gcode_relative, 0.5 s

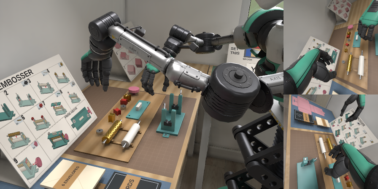R 485 -38 900, -2 2 -100, 81 59 0, 42, tips 15 18 124, 21 75 125, 4 75 125, -13 76 122, -28 85 109. L 652 128 984, 0 0 -100, -50 86 0, 30, tips 15 -24 124, 21 -69 125, 4 -69 125, -13 -70 121, -28 -72 110. Base. Camera 459 859 1295, 9 -90 -42, -99 -10 1

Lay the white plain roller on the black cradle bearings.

T1 G91 G1 X71.1 Y84.1 Z-36.3 A-0.9 B0.0 C-37.5 S41.6
T1 M100 (little) 0.0 -4.2 0.0
T2 G91 G1 X0.0 Y0.0 Z0.0 A0.0 B0.0 C0.0 S30.2
